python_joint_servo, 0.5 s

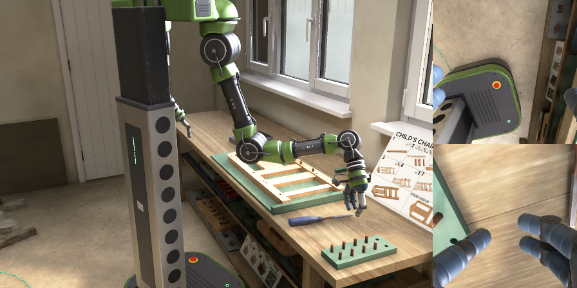R joints 59 12 93 -30 -85 -120, 298 -662 90, 8 4 -100, 50 86 7, 25, tips 0 -21 145, 12 20 147, -12 20 146. L joints 57 -20 129 39 -97 111, 276 400 115, 0 0 -100, 94 -35 -1, 111, tips 0 65 146, 12 -63 147, -12 -63 147. Torso joints 601. Base. Camera -853 -1361 774, 59 74 -32, 78 -63 -3
right.servo_j([1.028, 0.205, 1.627, -0.520, -1.475, -2.097])
right.gripper.move(0.025)
right.move_thumb(0.000, -0.021, 0.145)
right.move_index(0.012, 0.020, 0.147)
right.move_middle(-0.012, 0.020, 0.146)
left.servo_j([1.003, -0.352, 2.259, 0.682, -1.699, 1.940])
left.gripper.move(0.111)
left.move_thumb(0.000, 0.065, 0.146)
left.move_index(0.012, -0.063, 0.147)
left.move_middle(-0.012, -0.063, 0.147)
torso.move(0.601)
base.move(0.000, 0.000, 0.000)

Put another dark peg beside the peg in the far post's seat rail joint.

right.servo_j([1.167, 0.346, 1.350, -0.542, -1.400, -1.962])
right.gripper.move(0.024)
right.move_index(0.012, 0.021, 0.147)
